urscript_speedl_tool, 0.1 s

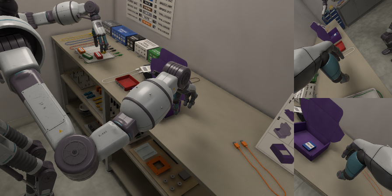R 196 666 899, 0 100 1, 68 -1 74, 60, tips 22 18 153, 29 98 155, 6 98 155. L -278 691 1564, 1 100 0, -59 1 81, 69, tips 21 -13 153, 30 -102 154, 6 -103 154. Base. Camera 1697, 3 57 82, 100 -6 0

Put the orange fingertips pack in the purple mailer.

speedl(in_tool([0.000, 0.000, 0.000, 0.00, 0.00, 0.00]), a=5) # right
rq_move(127) # right
set_thumb([0.000, 0.000, 0.000]) # right
set_index([0.000, 0.000, 0.000]) # right
set_middle([0.000, 0.000, 0.000]) # right
speedl(in_tool([0.012, 0.247, 0.004, 0.00, -0.05, 0.06]), a=5) # left
rq_move(108) # left
set_thumb([0.000, 0.000, 0.000]) # left
set_index([0.000, 0.000, 0.000]) # left
set_middle([0.000, 0.000, 0.000]) # left
set_base([0.000, 0.000, 0.00])
